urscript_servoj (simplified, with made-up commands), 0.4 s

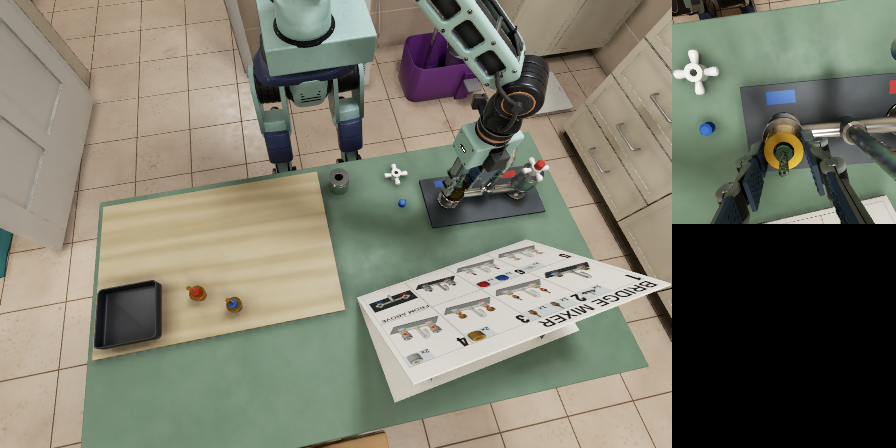R joints 0 46 43 96 -37 53 -130, 481 264 970, 0 0 -100, -13 99 0, 40. Torso joints 430. Base. Camera 804 -84 1639, -39 8 -92, 20 98 1
servoj([-0.0032, 0.7961, 0.7470, 1.6833, -0.6540, 0.9246, -2.2620])
rq_move(182)
set_torso([0.430])
set_base([0.000, 0.000, 0.0000])

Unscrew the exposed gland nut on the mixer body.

servoj([-0.0054, 0.7897, 0.7395, 1.6876, -0.6458, 0.9203, -2.2367])
rq_move(166)
set_base([0.000, 0.000, 0.0001])
